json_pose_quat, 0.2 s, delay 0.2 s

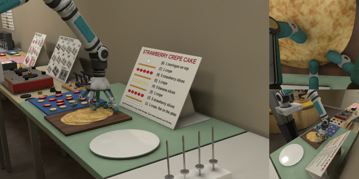R 614 8 17, -15 -6 -99, 91 38 -17, 45, tips 0 -32 132, 113 -36 129, 18 24 131, -18 24 131, -113 -36 129. Base. Camera -313 -1355 544, 62 74 -26, 75 -65 -6
{"arm": {"position": [0.614, 0.008, 0.017], "rotation": [0.047, -0.552, -0.830, 0.069], "gripper": 0.045, "thumb": [0.000, -0.032, 0.132], "index": [0.113, -0.036, 0.129], "middle": [0.018, 0.024, 0.131], "ring": [-0.018, 0.024, 0.131], "little": [-0.113, -0.036, 0.129]}, "base": [0.000, 0.000, 0.000]}

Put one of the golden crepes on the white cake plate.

{"arm": {"position": [0.632, 0.015, 0.021], "rotation": [0.040, -0.552, -0.831, 0.059], "gripper": 0.050, "thumb": [0.000, -0.032, 0.133], "index": [0.112, -0.036, 0.129], "middle": [0.019, 0.028, 0.133], "ring": [-0.019, 0.027, 0.133], "little": [-0.112, -0.036, 0.129]}}
